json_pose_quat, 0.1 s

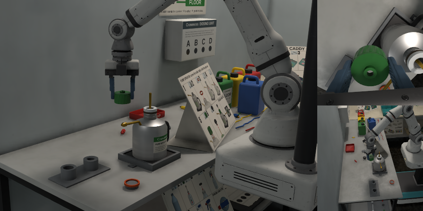R 543 180 982, -1 0 -100, -77 -64 1, 55. Base. Camera -383 1139 1309, 60 -75 -26, -78 -63 2
{"arm": {"position": [0.543, 0.180, 0.982], "rotation": [0.004, 0.906, -0.424, -0.003], "gripper": 0.055}, "base": [0.000, 0.000, 0.000]}

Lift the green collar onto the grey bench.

{"arm": {"position": [0.568, 0.194, 0.939], "rotation": [-0.002, 0.774, -0.634, 0.000], "gripper": 0.045}}
